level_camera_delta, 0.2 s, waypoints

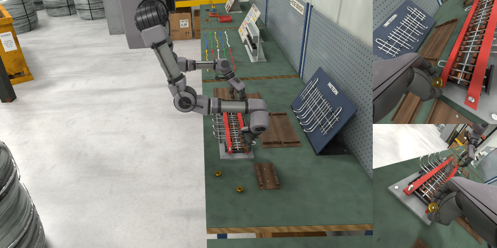R 221 894 1216, 0 100 -1, -16 1 99, 25, tips 14 27 125, 22 66 125, 5 67 126, -12 43 55, -28 40 51. L 237 893 1683, 0 100 1, -77 0 64, 25, tips 17 -27 124, 22 -68 126, 5 -65 125, -12 -43 56, -28 -40 51. Base. Camera 955, -4 52 85, 100 7 0

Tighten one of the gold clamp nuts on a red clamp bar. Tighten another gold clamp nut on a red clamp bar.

R501496499501491499499t501501500i500500500m500499499r500500500l500500500 L500496499500495500499t500500499i500500499m500500499r500500500l500500500 B500500500
